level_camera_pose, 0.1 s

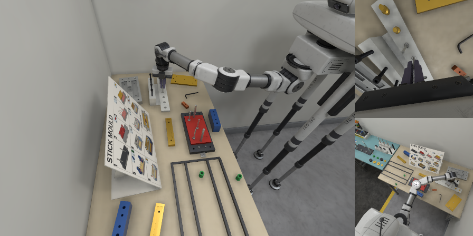R -54 642 838, 0 100 0, 99 0 -10, 5. Base. Camera 1564, 4 74 67, 100 -5 0
R487661459500600500599500490005 B500500500

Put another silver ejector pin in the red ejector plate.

R487659460500600500599500490000
